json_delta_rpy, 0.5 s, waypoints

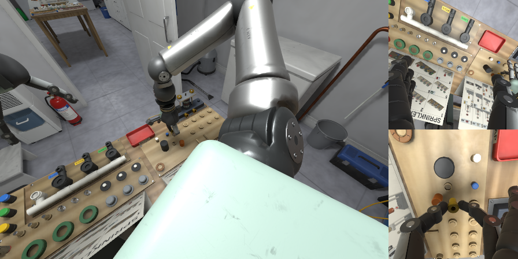R 404 -353 89, 0 0 -100, 94 -35 0, 15, tips 0 -17 145, 23 90 139, 0 15 147, -23 91 138. L 556 -67 363, 0 0 -100, 0 -100 0, 126, tips 0 76 145, 23 -74 147, 0 -74 147, -23 -74 147. Camera 95 -66 623, 33 -52 -79, -84 -54 0

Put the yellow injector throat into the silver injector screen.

{"right": {"position": {"x": 46.7, "y": -50.9, "z": 8.2}, "rotation": {"roll": -1.1, "pitch": 0.6, "yaw": 2.2}, "grip": 0.00, "thumb": {"thumb_x": 0.0, "thumb_y": 3.2, "thumb_z": -1.1}, "index": {"index_x": 0.0, "index_y": -0.9, "index_z": -0.5}, "middle": {"middle_x": 0.0, "middle_y": -6.0, "middle_z": -1.7}, "ring": {"ring_x": 0.0, "ring_y": 4.1, "ring_z": -3.7}}, "left": {"position": {"x": 0.7, "y": -0.1, "z": -0.4}}}
